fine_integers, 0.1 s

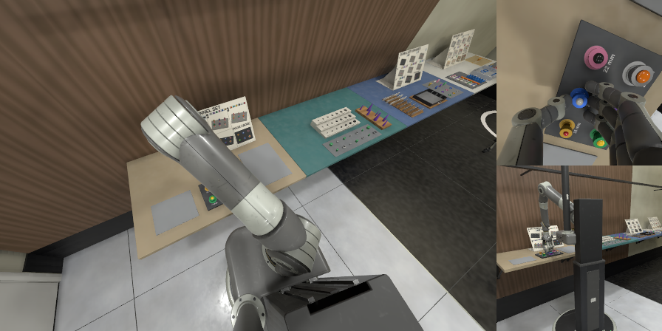R 512 160 43, 0 0 -100, -87 -49 0, 27, tips 0 -25 176, 30 19 177, 0 25 179, -30 19 177. Base. Camera 9 138 871, 55 -16 -82, -28 -96 0
51222,16039,4341,27053,-15922,-66,2655,0,-2477,17567,3034,1879,17679,0,2508,17910,-3034,1939,17673,0,0,0

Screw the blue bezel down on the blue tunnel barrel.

51192,15974,4371,29822,-9796,-50,3445,0,-2928,17517,3034,2485,17729,0,2857,17821,-3034,2545,17723,2,2,1
